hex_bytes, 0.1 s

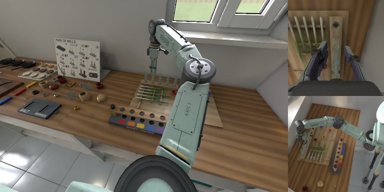R 67 357 622, 0 100 0, 25 0 97, 44. Base. Camera 500, 0 71 71, 100 0 0

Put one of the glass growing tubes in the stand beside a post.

7EB80C894800800800A1D800800800
